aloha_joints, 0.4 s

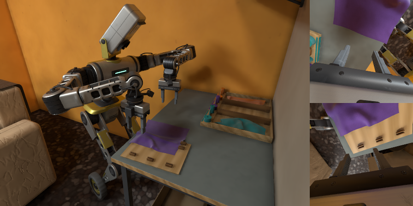R joints 92 41 -78 98 93 -103 -46, 454 -176 879, -1 -1 -100, 97 24 -1, 60. L joints 108 38 -96 113 105 -89 13, 379 116 882, 0 0 -100, -88 -47 0, 59. Torso joints 260. Base. Camera 992 -586 1321, -65 63 -44, 70 72 -1
[1.886, 0.660, -1.673, 1.981, 1.838, -1.558, 0.226, 0.54, 1.601, 0.712, -1.370, 1.712, 1.626, -1.794, -0.808, 0.55, 0.260, 0.000, 0.000, 0.000]

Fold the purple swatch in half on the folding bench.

[1.818, 0.610, -1.726, 1.958, 1.756, -1.487, 0.162, 0.54, 1.537, 0.532, -1.409, 1.587, 1.544, -1.713, -0.922, 0.55, 0.264, 0.000, 0.000, 0.000]
